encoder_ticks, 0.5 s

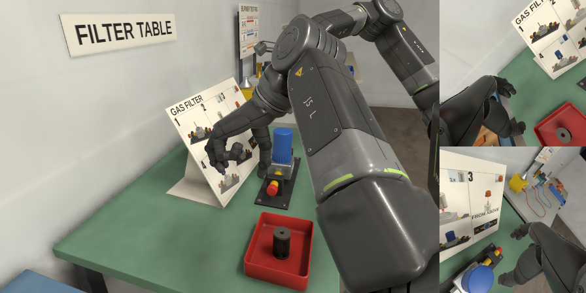R joints 152 23 -119 98 -73 106 -55, 471 -175 223, 0 0 -100, 37 -93 0, 83, tips 14 -1 125, 24 94 126, 7 99 126, -10 40 62, -21 39 58. L joints 117 54 -69 113 83 -96 52, 479 216 217, 0 0 -100, -100 9 0, 60, tips 15 -10 124, 24 -84 125, 7 -84 125, -10 -40 66, -21 -39 60. Torso joints 180. Base. Camera 337 622 459, 37 -83 -42, -92 -38 -5
3780,2315,700,3166,1218,3254,1427,83,14,-1,125,24,94,126,7,99,126,-10,40,62,-21,39,58,3376,2660,1263,3332,2991,951,2644,60,15,-10,124,24,-84,125,7,-84,125,-10,-40,66,-21,-39,60,180,0,0,2048

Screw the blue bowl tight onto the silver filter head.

3831,2531,701,3244,1076,3174,1083,80,15,-1,124,25,95,126,6,95,126,-10,40,66,-21,40,60,3376,2661,1263,3332,2991,951,2643,60,15,-10,124,24,-84,125,7,-84,125,-10,-41,65,-21,-39,59,180,0,0,2048
